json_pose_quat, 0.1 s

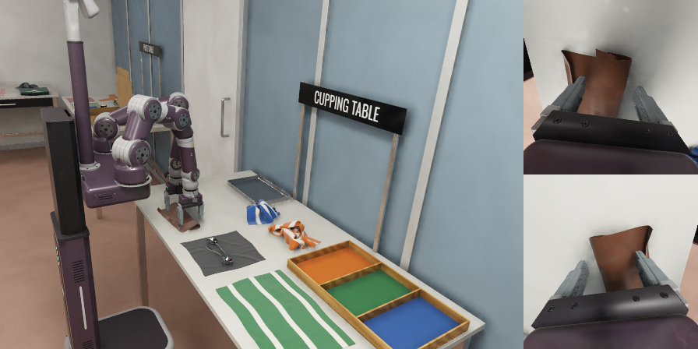R 341 -55 29, 0 0 -100, -100 1 0, 84. L 338 106 29, 0 0 -100, 100 -1 0, 86. Base. Camera -288 -1559 885, 52 78 -36, 84 -53 6
{"right": {"position": [0.341, -0.055, 0.029], "rotation": [0.001, -0.705, 0.709, 0.001], "gripper": 0.084}, "left": {"position": [0.338, 0.106, 0.029], "rotation": [0.000, -0.710, -0.704, 0.002], "gripper": 0.086}, "base": [0.000, 0.000, 0.000]}

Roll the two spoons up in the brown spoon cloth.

{"right": {"position": [0.343, -0.056, 0.020], "rotation": [0.003, -0.705, 0.710, -0.001], "gripper": 0.089}, "left": {"position": [0.341, 0.106, 0.019], "rotation": [-0.002, -0.710, -0.704, 0.000]}}
